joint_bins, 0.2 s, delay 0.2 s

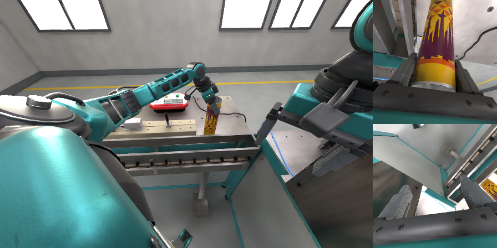R joints 146 4 -128 107 145 -58 66, 347 1 1075, 0 0 -100, 0 100 0, 94. L joints 49 45 -39 78 72 -75 -29, 585 292 913, 35 -35 -87, 70 71 0, 66. Torso joints 215. Camera 102 55 1293, 54 48 -69, 66 -75 0

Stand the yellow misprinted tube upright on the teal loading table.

128 128 128 128 128 128 128 255 128 128 128 128 128 128 128 255 128
